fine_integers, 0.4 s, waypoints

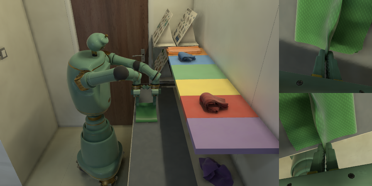R 414 -117 942, 6 -20 -98, 12 -97 20, 5. L 539 -100 942, -1 -20 -98, -13 97 -20, 5. Base. Camera 643 -1412 1767, -14 86 -49, 99 14 -3
41377,-11702,94156,29351,1840,634,472,53878,-10013,94247,1945,-30932,3164,521,0,0,0

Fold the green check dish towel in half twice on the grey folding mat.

41367,-10535,93671,28587,1798,699,388,53873,-9024,93596,1917,-30860,4343,476,0,6,4
